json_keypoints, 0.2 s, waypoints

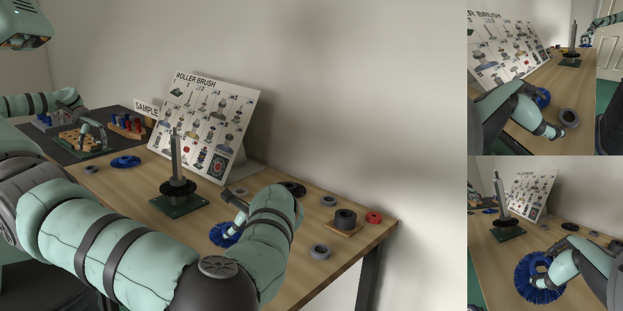R 446 -253 68, -26 59 -77, 91 40 0, 25, tips 13 14 104, 12 65 105, 6 38 53. L 435 402 63, -42 -49 -76, -77 64 0, 42, tips 13 -2 104, 13 -76 105, 5 -37 62. Base. Camera -31 -766 537, 63 67 -39, 73 -68 0
{"right": {"points": [477.0, -323.8, 159.5, 425.1, -262.5, 67.6, 466.4, -244.2, 67.5], "thumb": [13.3, 13.7, 104.2], "index": [12.4, 65.0, 105.1], "middle": [5.6, 37.8, 53.5]}, "left": {"points": [484.8, 460.7, 154.5, 411.3, 421.4, 62.9, 458.7, 381.8, 62.7], "thumb": [13.2, -1.9, 104.4], "index": [12.6, -75.7, 105.4], "middle": [5.0, -36.9, 62.1]}, "base": [0.0, 0.0, 0.000]}

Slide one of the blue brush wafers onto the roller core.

{"right": {"points": [489.6, -290.0, 198.1, 438.2, -230.5, 106.3, 463.0, -216.0, 106.4], "thumb": [13.3, 23.7, 103.2], "index": [13.4, 55.5, 104.1], "middle": [5.6, 37.8, 53.4]}, "left": {"points": [484.0, 462.2, 154.6, 411.4, 422.2, 62.5, 459.4, 383.2, 62.3], "thumb": [13.2, -2.0, 104.4], "index": [12.7, -75.8, 105.4], "middle": [5.1, -36.3, 61.7]}, "base": [-0.2, -0.7, 0.000]}
